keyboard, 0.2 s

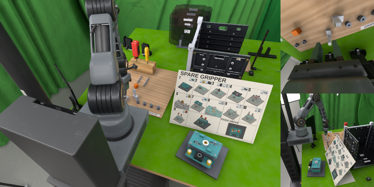R -152 731 785, 1 100 1, 79 0 -62, 30. Base. Camera 851, -5 71 70, 100 7 0

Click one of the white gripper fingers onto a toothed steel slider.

> a2 f5 s10 e1
